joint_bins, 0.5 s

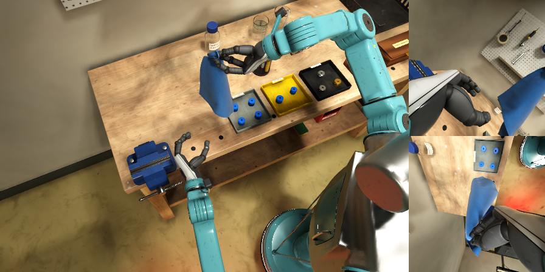R joints 131 48 -83 103 -96 73 54, 594 -201 1306, 98 18 0, -3 17 -98, 0, tips 11 40 124, 21 47 124, 2 49 125. L joints 78 34 -74 93 -109 9 -89, 602 -32 1094, -5 -100 -7, -100 5 3, 50, tips 15 -14 124, 21 -79 125, 4 -80 126. Torso joints 267. Camera 406 324 1919, 19 -41 -89, -93 -37 -3

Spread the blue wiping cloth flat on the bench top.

128 128 128 128 128 128 128 0 128 128 128 128 128 128 128 128 128 128 128 128 128 128 128 128 135 128 128 128 128 128 128 128 128 128 128
